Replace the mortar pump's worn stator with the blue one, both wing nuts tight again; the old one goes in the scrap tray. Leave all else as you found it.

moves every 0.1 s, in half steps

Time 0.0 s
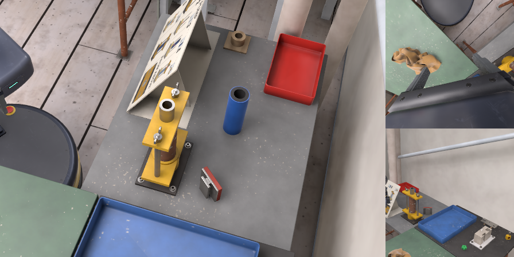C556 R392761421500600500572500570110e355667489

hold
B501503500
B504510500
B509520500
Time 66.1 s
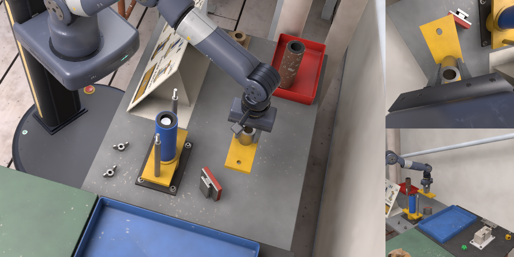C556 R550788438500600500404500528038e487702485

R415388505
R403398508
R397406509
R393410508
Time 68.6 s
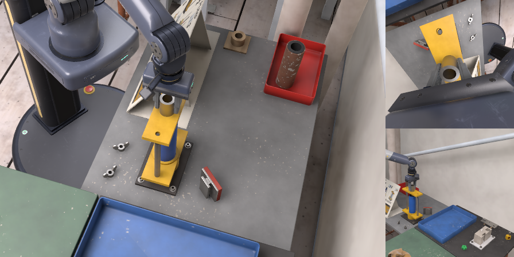C556 R500765441500600500404500528038e450673502

R499502502
R496502501
R496502501
R498502500
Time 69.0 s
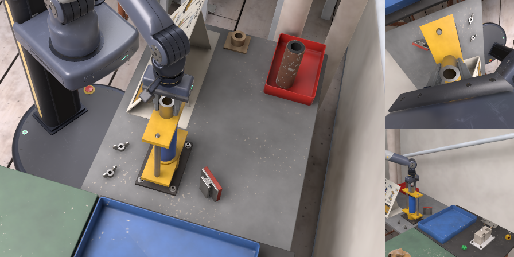C556 R499768441500600500404500528038e451673501

R499500502
R499500502
R498500500
R498502500
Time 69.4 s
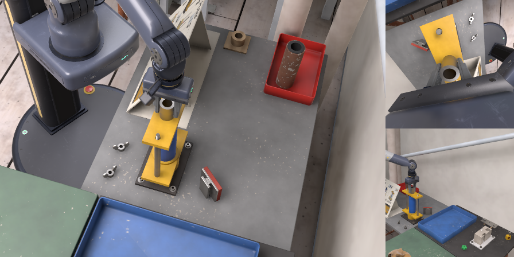C556 R500770441500600500404500528038e451674500

R498502500
R497500503
R497500503
hold
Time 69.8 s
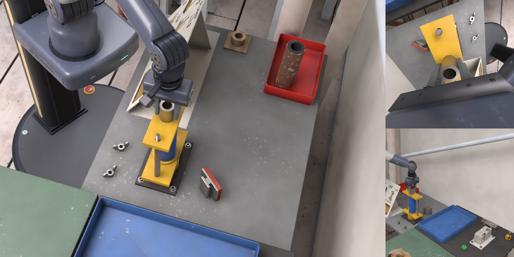C556 R500772441500600500404500528038e452674500

hold
R498490500
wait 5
R497500503500500500512
hold
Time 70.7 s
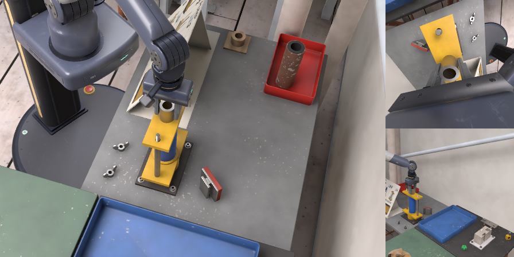C556 R499772441500600499404500528044e452674500

hold
hold
R498486500
R498456500
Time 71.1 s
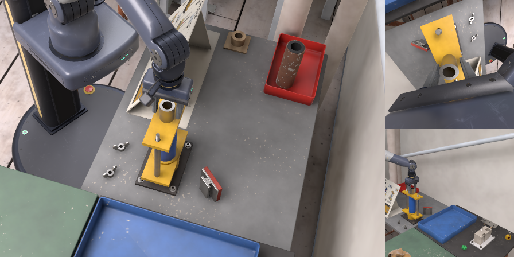C556 R499769441500600500404500528050e451674500

R496426501500500500492
R490402502
R471412509500506500500
R441458521500522500500
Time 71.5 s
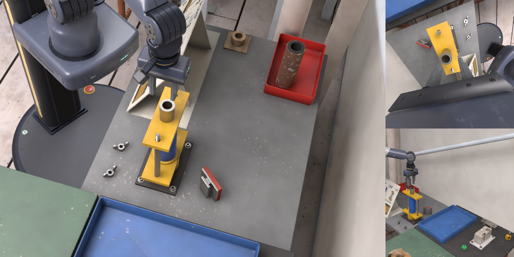C556 R495752442500600499405501532042e446671506

R415506532502534500500
R400544537502540500500
R402572535500542500500
R413594532500544502500
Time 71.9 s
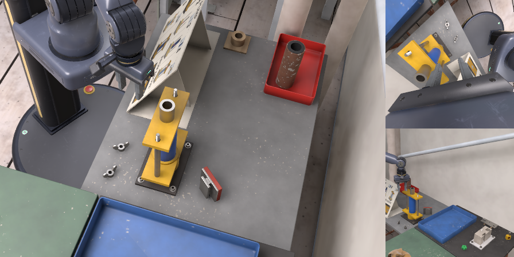C556 R474763450501600500419501559042e436668516

R436612524500546502500
R464622513500546502500
R481630505500544502500
R492632502498542500500
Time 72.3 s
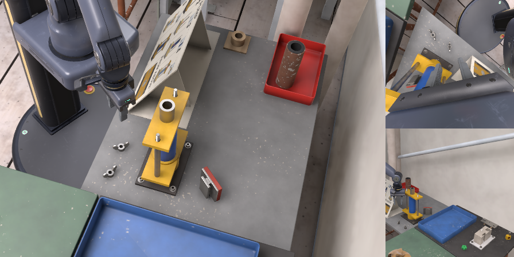C556 R467791452500600500444500583042e440670506

R498632500498542500500
R500632500500540500500
R500616500500536500500
R500588500498528500500
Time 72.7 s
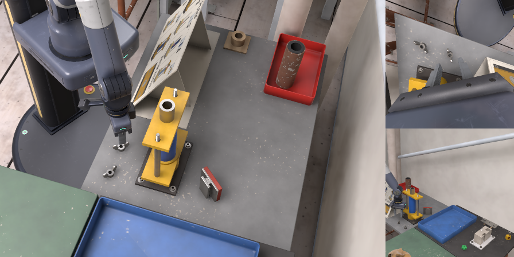C556 R467818453500600501471499596042e451680484

R500556500498518500500
R500524500
hold
hold
